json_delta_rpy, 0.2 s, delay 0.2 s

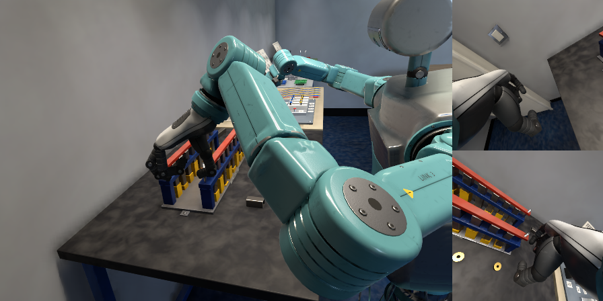R 517 -371 176, 0 0 -100, 94 -33 0, 28, tips 16 17 108, 16 77 109, 6 43 74. L 524 296 252, 1 0 -100, -94 -34 -1, 28, tips 16 -17 107, 17 -76 108, 6 -44 74. Base. Camera 301 709 502, 29 -87 -39, -96 -28 -8

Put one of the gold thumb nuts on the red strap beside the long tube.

{"right": {"grip": 0.71, "thumb": {"thumb_x": -0.5, "thumb_y": -9.2, "thumb_z": 0.6}, "index": {"index_x": 0.5, "index_y": 3.7, "index_z": 0.3}}}
